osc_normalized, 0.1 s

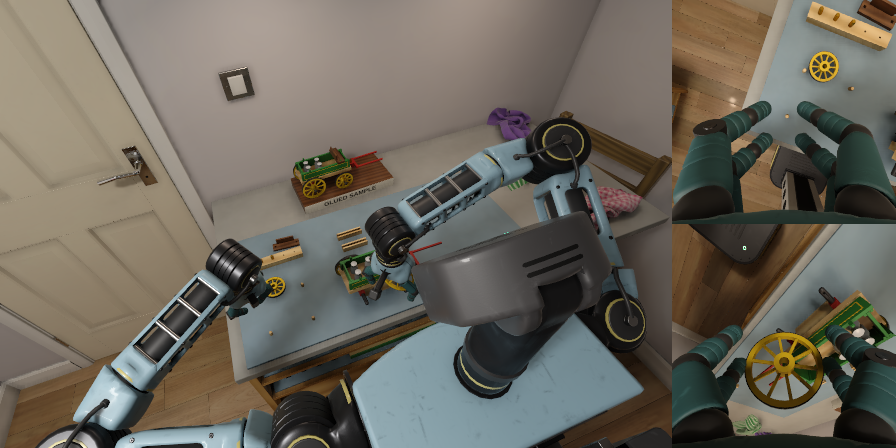R 329 -23 969, 13 -15 -98, 76 65 0, 77, tips 19 -47 131, 19 47 131, -19 47 131, -19 -47 131. L 402 300 985, 32 12 -94, 34 -94 0, 23, tips 19 20 131, 19 -20 131, -19 -20 131, -19 20 131. Base. Camera -38 188 1629, 66 -16 -74, -33 -94 -8

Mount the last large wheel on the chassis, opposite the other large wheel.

[-0.033, 0.078, -0.049, -0.047, -0.063, 0.211, -0.39, 0.000, 0.000, 0.000, 0.000, 0.000, 0.000, 0.000, 0.000, 0.000, 0.000, 0.008, -0.001, 0.000, 0.000, 0.000, 0.000, 0.000, 0.000, 0.58, 0.000, 0.000, 0.000, 0.000, 0.000, 0.000, 0.000, 0.000, 0.000, 0.000, 0.000, 0.000, 0.000, 0.000, 0.000]
